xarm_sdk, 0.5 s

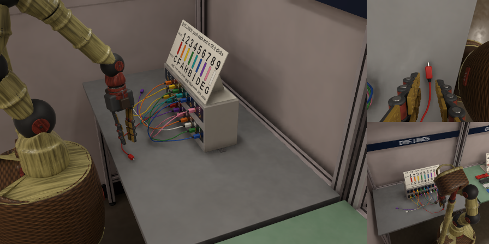R 324 19 936, 4 -16 -99, -96 -27 1, 24. Base. Camera 83 -1185 1737, 31 80 -52, 93 -38 -3
arm.set_servo_cartesian([323.6, 19.0, 935.6, 179.6, -9.7, -74.0])
arm.set_gripper_position(153)
base.move(0.0, 0.0, 0.0)

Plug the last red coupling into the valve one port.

arm.set_servo_cartesian([320.3, 16.8, 919.4, 179.5, -9.7, -74.5])
base.move(0.2, 0.0, 0.0)
